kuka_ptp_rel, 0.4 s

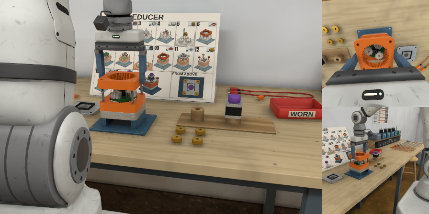R joints -6 12 114 0 54 7, 498 48 128, 0 0 -100, 0 100 0, 97. Torso joints 405. Base. Camera -222 -220 334, 91 21 -35, 22 -97 -1

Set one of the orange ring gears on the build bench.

PTP_REL {A1 0.00, A2 -0.29, A3 -0.41, A4 0.00, A5 0.70, A6 0.00}
GRIP(92.6)
